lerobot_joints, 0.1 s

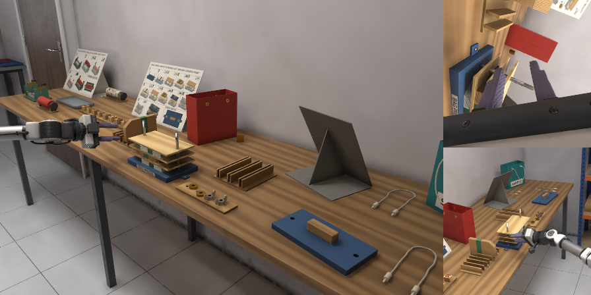R joints -83 79 101 130 -12 -28 -10, 783 18 112, 90 -37 -23, 39 43 81, 37. Torso joints 555. Base. Camera -130 -950 550, 81 46 -37, 49 -87 -1
{"j1.pos": -83.0, "j2.pos": 79.2, "j3.pos": 100.9, "j4.pos": 129.9, "j5.pos": -11.6, "j6.pos": -28.4, "j7.pos": -9.7, "grip.pos": 33, "t1.pos": 554.9, "forward.pos": 0.0, "left.pos": 0.0, "turn_left.pos": 0.0}

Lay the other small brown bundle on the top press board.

{"j1.pos": -77.4, "j2.pos": 85.4, "j3.pos": 95.1, "j4.pos": 128.3, "j5.pos": -26.5, "j6.pos": -39.6, "j7.pos": -17.1, "grip.pos": 33, "t1.pos": 554.9, "forward.pos": -0.1, "left.pos": 0.1, "turn_left.pos": 0.0}
